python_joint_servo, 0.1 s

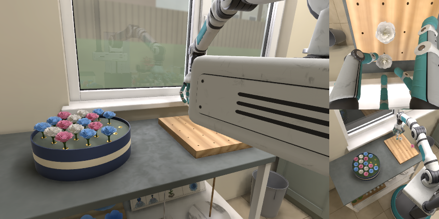R joints 30 71 47 2 63 -50, 687 -344 119, -1 5 -100, 94 34 1, 55, tips 0 -36 147, 110 -36 132, 21 29 147, -21 29 147, -111 -36 131. Torso joints 767. Base. Camera 8 370 347, 76 -59 -28, -61 -79 3
arm.servo_j([0.515, 1.244, 0.822, 0.043, 1.106, -0.881])
arm.gripper.move(0.055)
arm.move_thumb(0.000, -0.036, 0.147)
arm.move_index(0.110, -0.036, 0.132)
arm.move_middle(0.021, 0.029, 0.147)
arm.move_ring(-0.021, 0.029, 0.147)
arm.move_little(-0.111, -0.036, 0.131)
torso.move(0.767)
base.move(0.000, 0.000, 0.000)

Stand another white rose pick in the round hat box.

arm.servo_j([0.514, 1.265, 0.814, 0.042, 1.091, -0.879])
arm.move_thumb(0.000, -0.036, 0.146)
arm.move_index(0.114, -0.037, 0.128)
arm.move_little(-0.113, -0.037, 0.129)
